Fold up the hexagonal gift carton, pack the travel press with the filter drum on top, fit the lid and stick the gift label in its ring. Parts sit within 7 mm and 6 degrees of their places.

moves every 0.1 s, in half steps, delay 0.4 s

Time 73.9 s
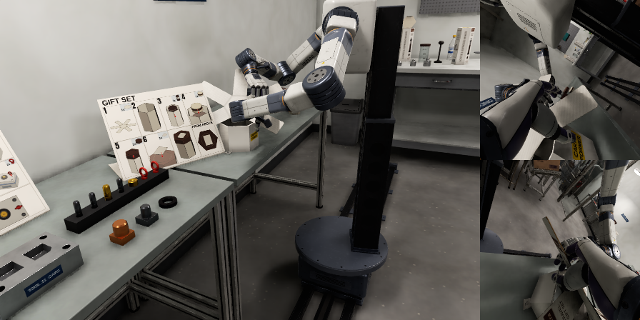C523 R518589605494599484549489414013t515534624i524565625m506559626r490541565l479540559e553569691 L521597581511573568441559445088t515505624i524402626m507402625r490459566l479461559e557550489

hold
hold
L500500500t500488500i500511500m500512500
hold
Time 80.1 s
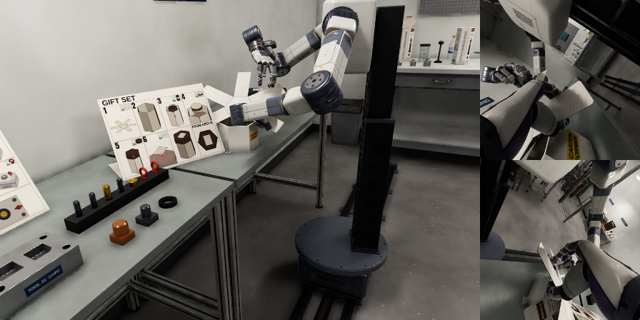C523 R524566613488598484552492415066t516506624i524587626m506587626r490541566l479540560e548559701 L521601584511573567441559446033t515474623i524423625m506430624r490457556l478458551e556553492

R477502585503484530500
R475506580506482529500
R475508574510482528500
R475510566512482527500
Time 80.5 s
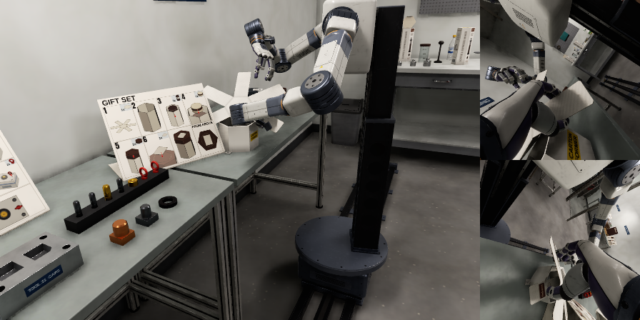C523 R521561628473595483559503420066t516506624i524587626m506587626r490541566l479540560e552556712 L521600584511573567441559446033t515474623i524423625m506430624r490457556l478458551e556553492

R476510562512482527500
R478512558512480527500
R477512554515480526500
R476512549517482524500
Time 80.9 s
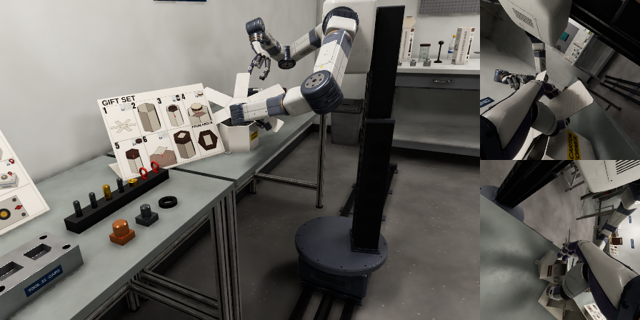C523 R515562646455587482567520428066t516506624i524587626m506587626r490541566l479540560e561553724 L521600584511573567441559446032t517475623i523424625m506430624r490457556l478458551e557553492

R477512545517482524500 Lt501480495i499515498
R479514541517482524500
R479514540520480523500
R478512535521482521500
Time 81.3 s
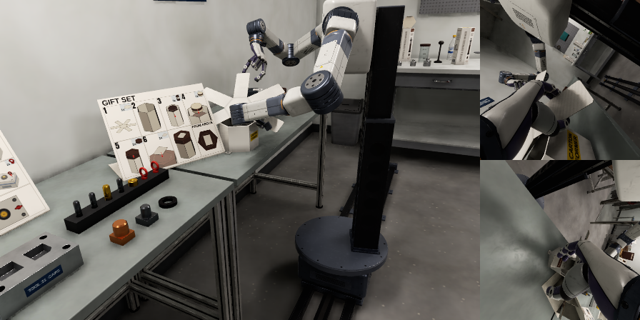C523 R510564658441579483570540441066t516506624i524587626m506587626r490541566l479540560e567551731 L521600584511573567441559446032t517475623i523424625m506430624r490457556l478458551e556553492

R478512531521482521500l500499500
R481510528521482521500
R482508524521484521500
R486508519518488516500
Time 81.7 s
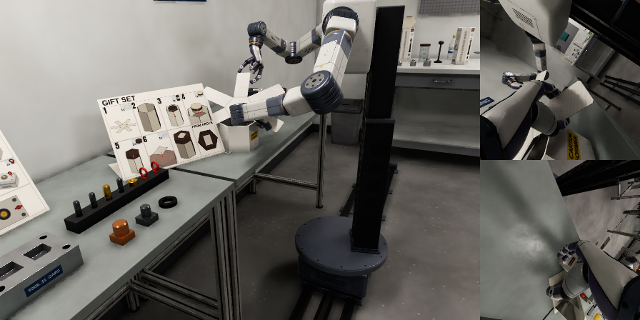C523 R504566668430569483568560458066t516506624i524587626m506587626r490541566l479540560e572549735 L521600584511573567441559446033t516475623i524424625m506430624r490457556l478458551e556553492

R490508512511490512500
R494504506506494506500
R499502504
hold
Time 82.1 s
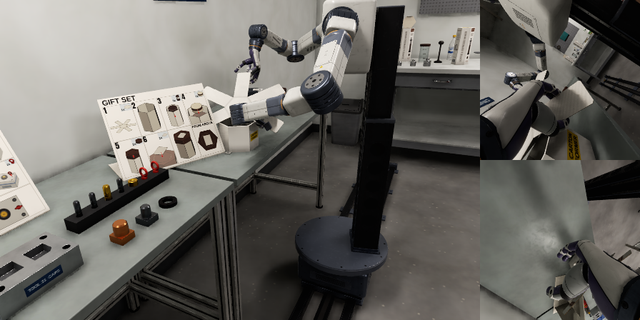C523 R500568674422560483562575477066t516506624i524587626m506587626r490541566l479539560e574548737 L521600584511573567441559446033t516474623i524424625m506430624r490457556l478458551e556553492

hold
L504490501499504502500
L510478501497508501500
L516466503497512503500
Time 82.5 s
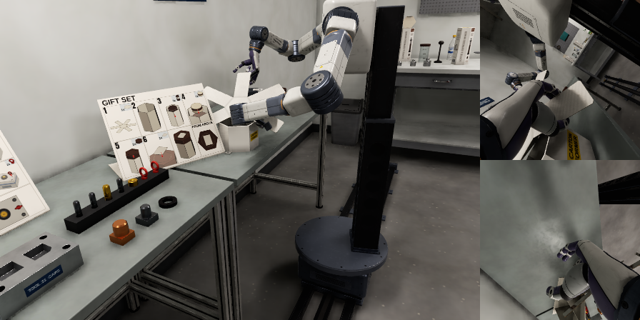C523 R498569676419556483559580485066t516506624i524587626m506587626r490541566l479539560e575547738 L521600584511573567441559446033t516474623i524424625m506430624r490457556l478458551e556553492

L519460506496516505500
L518456508496516505500
L515454507496516505500
L515452507498516508500
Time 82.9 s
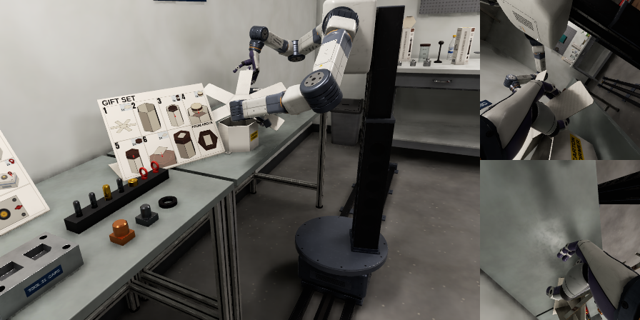C523 R498569676419556483559579485066t516506624i524587626m506587626r490541566l479539560e575547738 L523597584513574566438558447032t516474623i524424625m506430624r490457556l478458551e556552491

L517452507498516508500
L515452505496516507500
L511448504495516509500
L510448503495514509500
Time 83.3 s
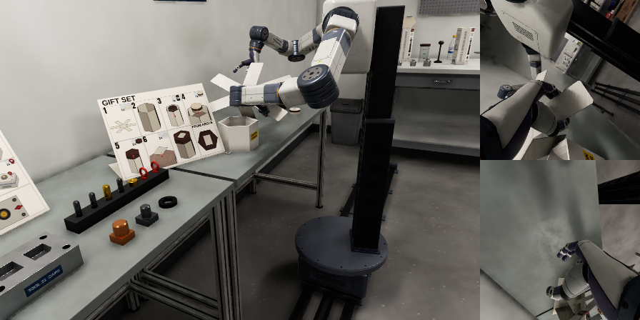C523 R498569676419556483559579485066t516506624i524587626m506587626r490541566l479539560e575547738 L526588585517577562429554454033t516474623i524424625m506430624r490457556l478458551e553549490

L509444499493514510500
L506446494492510512500
L504450487492508512500
R500500500 L499458477489504509500
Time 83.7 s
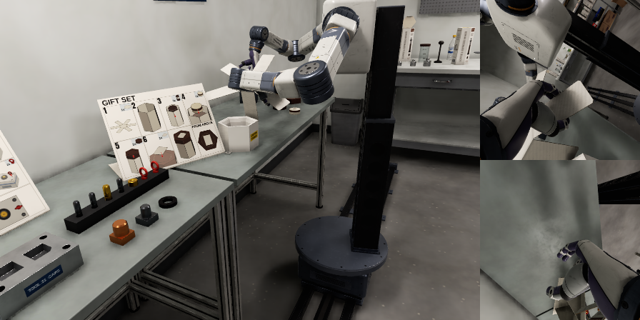C523 R498569676419556483559579485066t516506624i524587626m506587626r490541566l479539560e575547738 L529577586519580557421547461033t516474623i524424625m506430624r490457556l478458551e550546491

L494466467487498508500
L492474458487494508500
L489484455487492507500
L488492452487488502500
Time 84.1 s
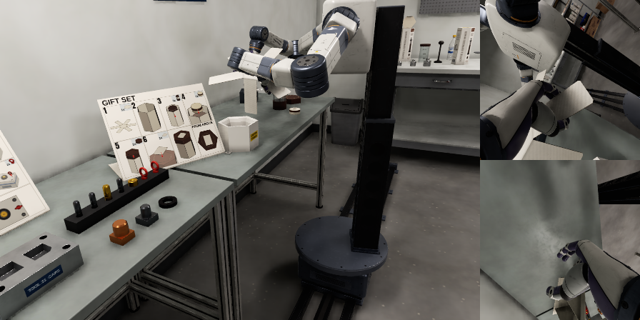C523 R498569676419556483559579485066t516506624i524587626m506587626r490541566l479539560e575547738 L531567585516584551415539464032t516474623i524424625m506430624r490457556l478458551e547541490

L488500452487486502500
L490502453489486503500
L490502451489486501500
L490502451489486501500
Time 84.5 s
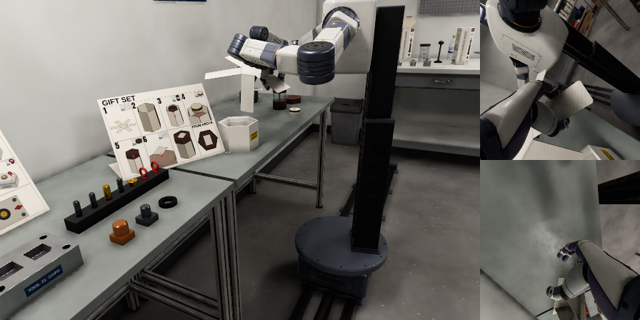C523 R498569676419556483559579485066t516506624i524587626m506587626r490541566l479539560e575547738 L528562575509590542415529456032t516474623i524424625m506430624r490457556l478458551e550532485

L490504451487486500500
L492504451488486498500
L493504450490486499500
L495504450490484499500
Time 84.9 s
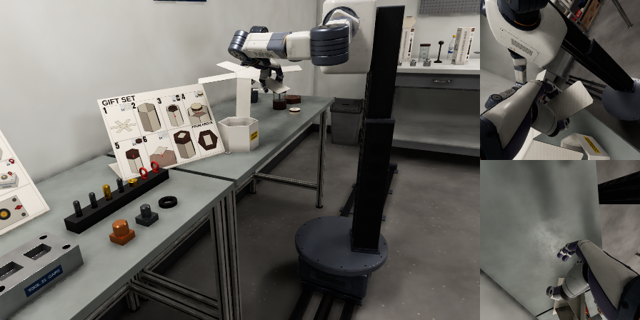C523 R498569676419556483559579485066t516506624i524587626m506587626r490541566l479539560e575547738 L526562564504594535420524445032t516474623i524424625m506430624r490457556l478458551e558520480

L497504451490484499500
L497504451492484500500
L497504449492484498500
L497504451492484498500
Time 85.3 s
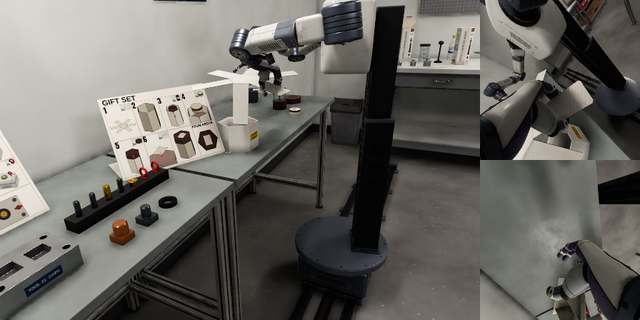C523 R498569676419556483559579485066t516506624i524587626m506587626r490541566l479539560e575547738 L524563553501596527427519435032t516474623i524424625m506430624r490457556l478458551e564508478

L497502451492484498500
L497502449494484500500
L498504447494482500500
L498506447494482498500
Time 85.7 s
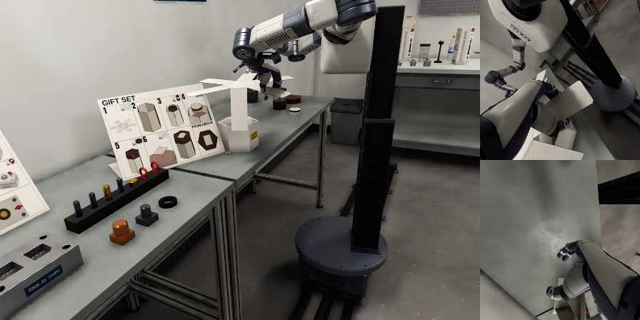C523 R498569676419556483559579485066t516506624i524587626m506587626r490541566l479539560e575547738 L523564542500598521436516425032t516474623i524424625m506430624r490457556l478458551e570496478

L498506447496484499500
L500504448496484499500
L502504448496482501500
L500504452496484501500
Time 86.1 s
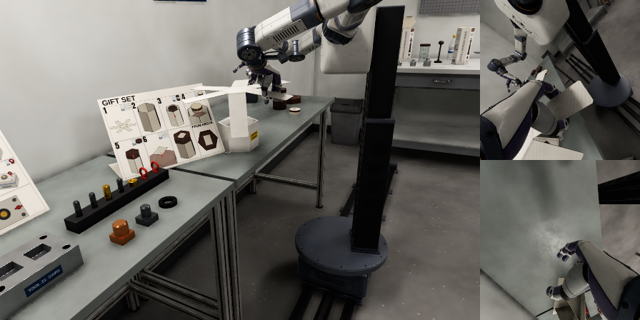C523 R498569676419556483559579485066t516506624i524587626m506587626r490541566l479539560e575547738 L522565530498599516446513417032t516474623i524424625m506430624r490457556l478458551e575488479

L500504454498484499500
L501504465498488499500
L500502475498492499500
L500502487
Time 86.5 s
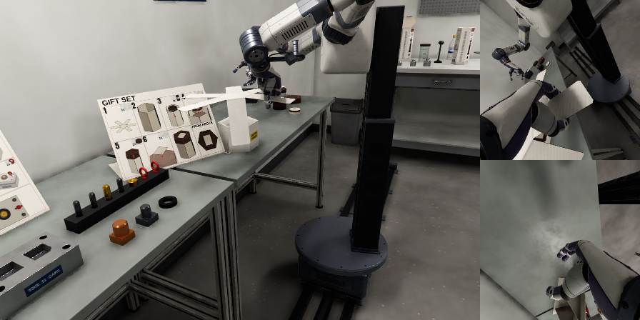C523 R498569676419556483559579485066t516506624i524587626m506587626r490541566l479539560e575547738 L522566519496599513457511410032t516474623i524424625m506430624r490457556l478458551e579483481

L501500496
hold
hold
hold
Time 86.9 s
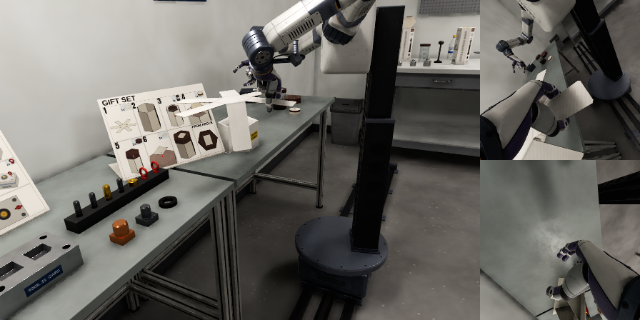C523 R498569676419556483559579485066t516506624i524587626m506587626r490541566l479539560e575547738 L522566512496599512464510407032t516474623i524424625m506430624r490457556l478458551e581481481

Rt499499500i499503500m500495498 Lt501481496m499506499
Rt500493500i497509500m499480490
Rt500486500i494513500m499461470
Rt500484499i494514499m500463455
Rt500488498i495510498m501478460 L500500500502498501500
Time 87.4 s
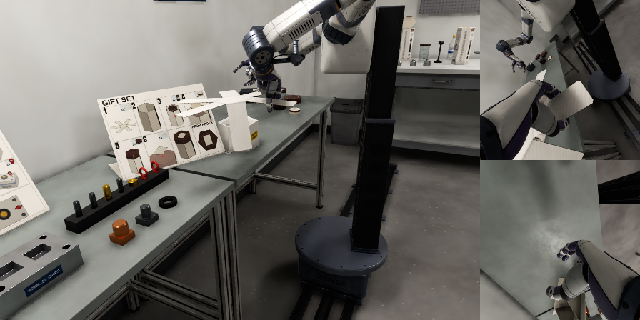C523 R498569676419556483559579485066t516506624i524587626m506587626r490541566l479539560e575547738 L522566512496599512464510407032t516474623i524424625m506430624r490457556l478458551e581481481

Rm501493477
Ri498502499
Lt503480495i499515497
R498500499501500503500t500511502i499495502m500500499
